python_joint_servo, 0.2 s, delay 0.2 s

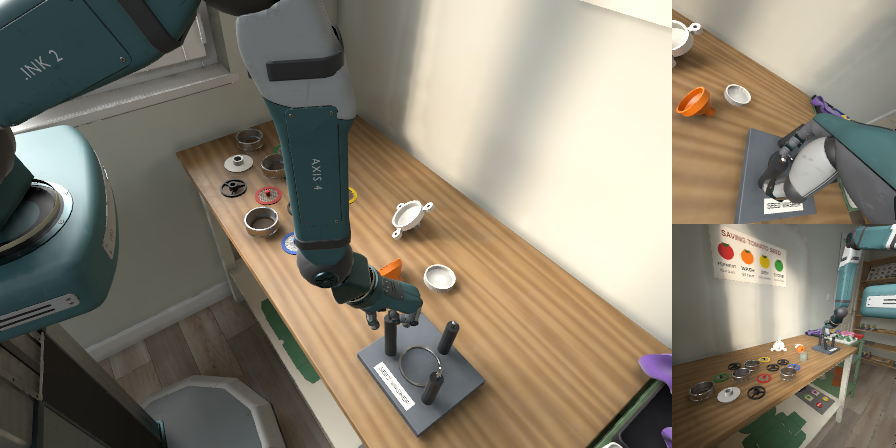R joints 22 57 121 -35 0, 502 -161 100, 0 0 -100, 93 -38 0, 25, tips 15 19 125, 15 74 126, 7 44 74. Torso joints 823. Camera 259 -436 718, 30 62 -72, 90 -43 0
arm.servo_j([0.382, 0.994, 2.108, -0.608, 0.004])
arm.gripper.move(0.025)
arm.move_thumb(0.015, 0.019, 0.125)
arm.move_index(0.015, 0.074, 0.126)
arm.move_middle(0.007, 0.044, 0.074)
torso.move(0.823)

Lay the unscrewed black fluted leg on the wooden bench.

arm.servo_j([0.379, 0.995, 2.103, -0.603, 0.006])
arm.gripper.move(0.010)
arm.move_thumb(0.015, 0.029, 0.125)
arm.move_index(0.015, 0.063, 0.126)
